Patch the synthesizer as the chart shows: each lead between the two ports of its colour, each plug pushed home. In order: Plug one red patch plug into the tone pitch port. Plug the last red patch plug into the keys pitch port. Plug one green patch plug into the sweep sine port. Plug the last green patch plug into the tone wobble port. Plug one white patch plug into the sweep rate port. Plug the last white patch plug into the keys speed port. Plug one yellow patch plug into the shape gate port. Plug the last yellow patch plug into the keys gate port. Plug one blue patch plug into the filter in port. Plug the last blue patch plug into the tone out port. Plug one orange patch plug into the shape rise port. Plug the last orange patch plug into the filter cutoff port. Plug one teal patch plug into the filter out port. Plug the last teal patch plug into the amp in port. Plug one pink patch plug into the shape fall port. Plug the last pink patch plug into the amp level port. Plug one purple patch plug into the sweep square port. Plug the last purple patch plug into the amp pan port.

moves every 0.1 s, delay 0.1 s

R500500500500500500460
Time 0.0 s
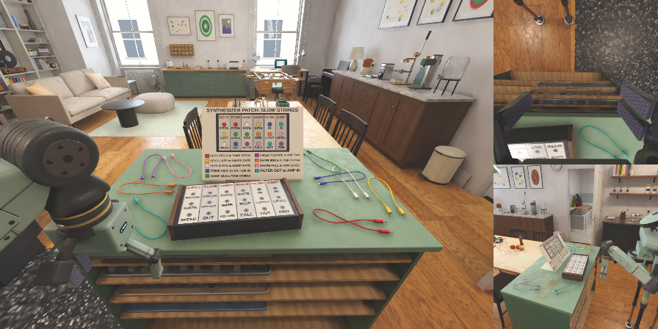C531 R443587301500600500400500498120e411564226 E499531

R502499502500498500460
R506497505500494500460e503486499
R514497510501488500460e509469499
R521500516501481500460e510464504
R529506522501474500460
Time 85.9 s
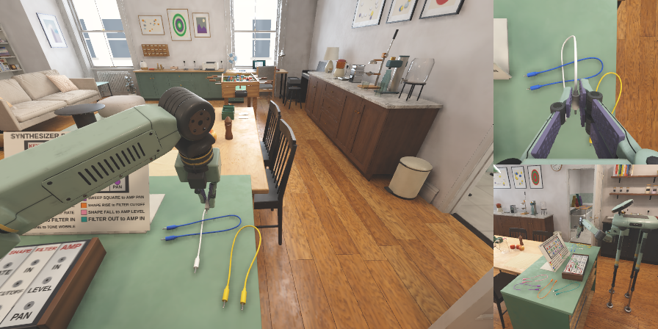C531 R474580350499594533600500501010e418546264 E499531

R492451528521500500500e497510504
R492452527520500500500
R492450527520499501500
R492450527519499501500
R493451527518500501500
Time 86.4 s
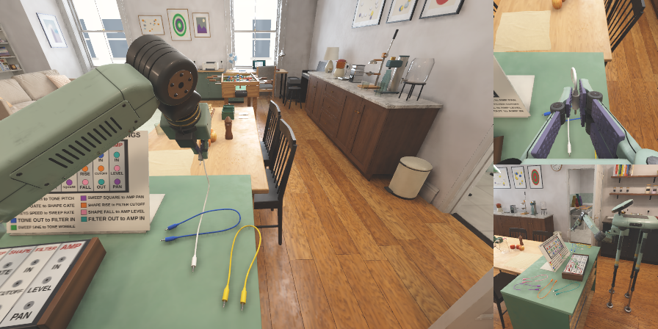C530 R470553364499577564600500502010e417548265 E499531

R494450528519499501500
R495450527518496501500
R497450527517491501500e510492520
R500453525515487502500e514496535
R502459524512482502500e520493542
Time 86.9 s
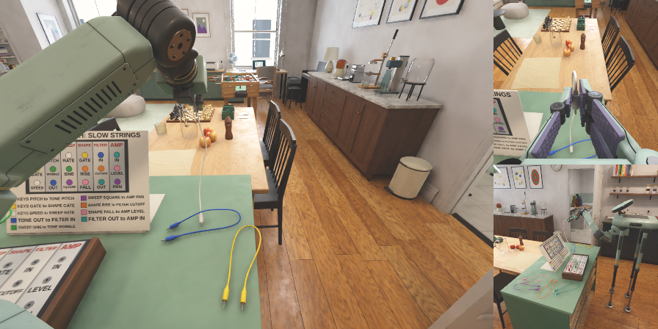C530 R467526379491553584599500510010e421543270 E499531

R504466519509480502500e525488540
R505475512507482502500e524489533
R504485507504487501500e519490521
R502493504502492501500
hold
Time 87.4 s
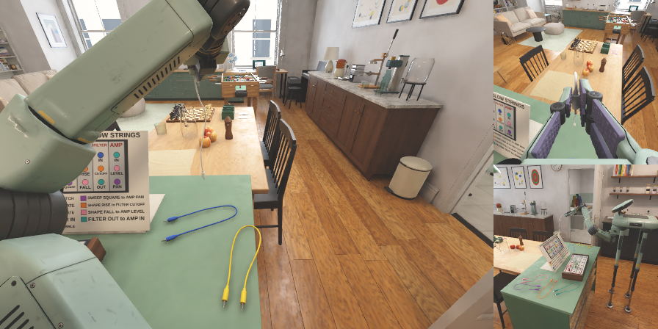C531 R469512386466543584593500538010e432539287 E499531

hold
hold
hold
hold
hold
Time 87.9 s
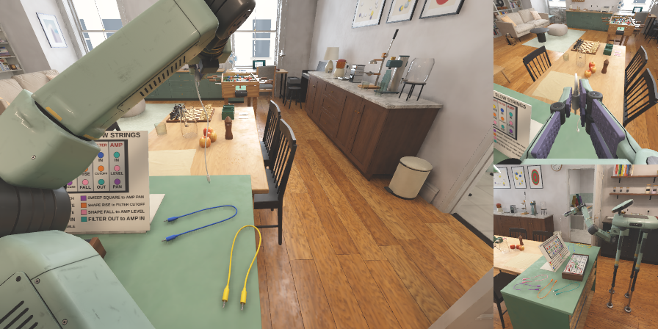C531 R469512386464542584592500539010e433537288 E499531

hold
hold
hold
hold
hold
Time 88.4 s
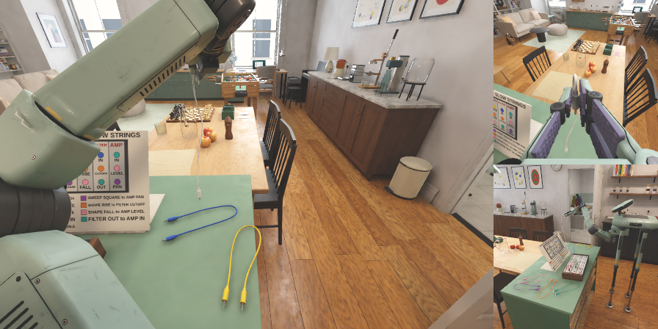C531 R469512386465542584592500539010e433537288 E499531

hold
hold
hold
hold
hold
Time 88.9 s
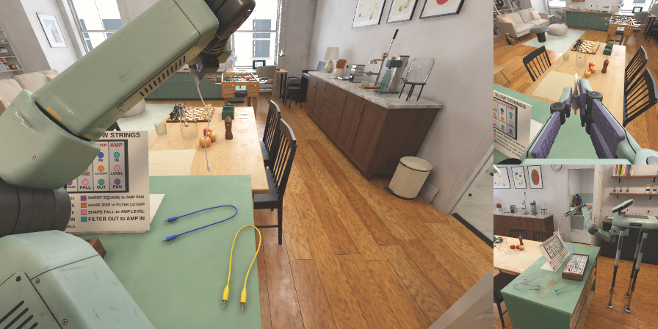C531 R469512386465542584592500539010e433537288 E499531

hold
hold
hold
hold
hold
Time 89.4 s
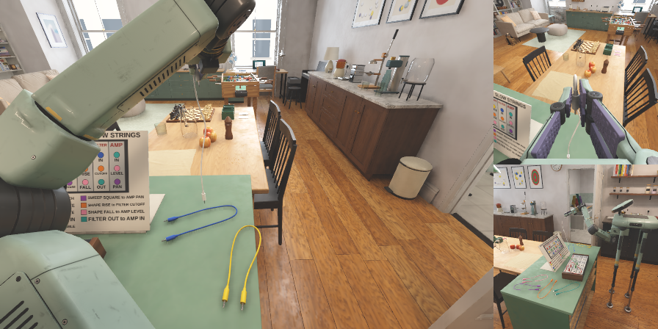C531 R469512386465542584592500539010e433537288 E499531

hold
hold
hold
hold
hold
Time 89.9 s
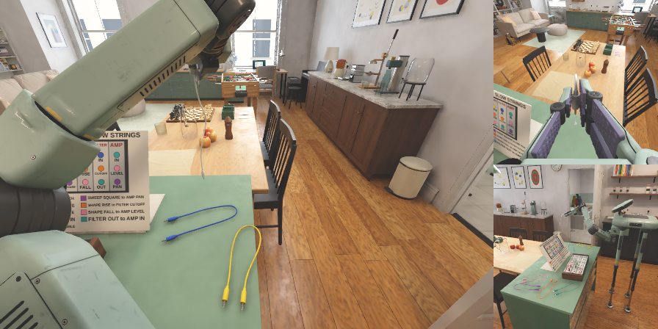C531 R469512386465542584592500539010e433537288 E499531

hold
hold
hold
hold
hold
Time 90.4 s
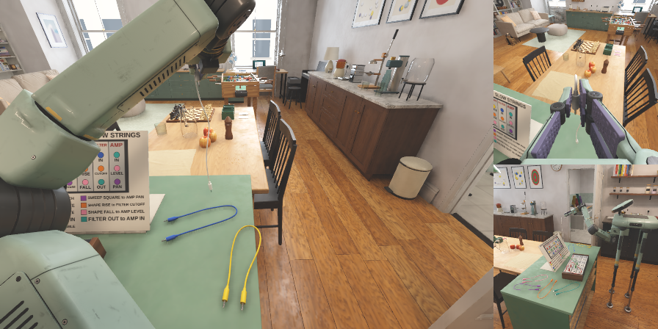C531 R469512386465542584592500539010e433537288 E499531

hold
hold
hold
hold
hold
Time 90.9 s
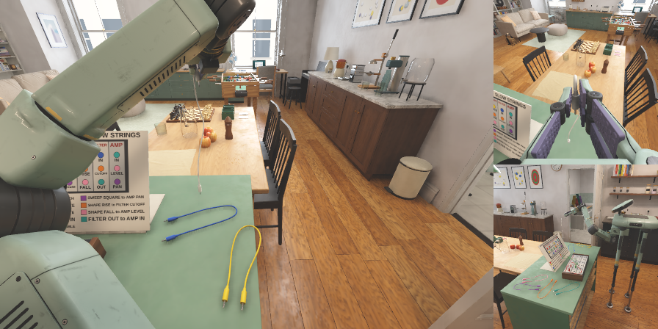C531 R469512386465542584592500539010e433537288 E499531

hold
hold
hold
hold
hold
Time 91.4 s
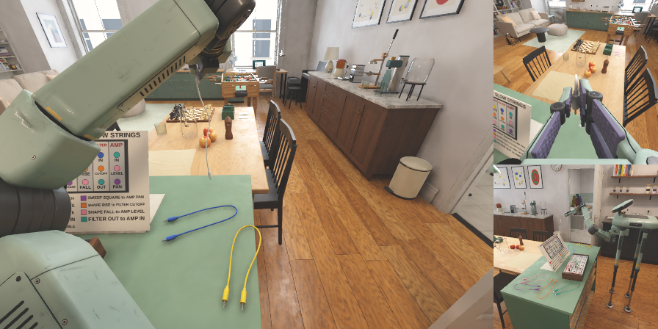C531 R469512386465542584592500539010e433537288 E499531

hold
hold
hold
hold
hold
